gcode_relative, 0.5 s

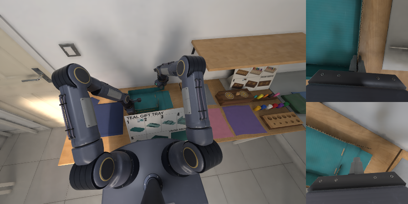R 620 -163 97, 12 -5 -99, 50 -86 10, 0. L 444 83 32, 0 -22 -98, -100 -2 1, 2. Base. Head -8 58. Camera 43 -10 808, 52 -7 -85, -14 -99 0

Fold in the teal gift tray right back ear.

T1 G91 G1 X42.2 Y-0.2 Z-0.8 A2.1 B-5.8 C-15.2 S0.4
T2 G91 G1 X0.0 Y0.0 Z0.0 A0.0 B0.0 C0.0 S0.0
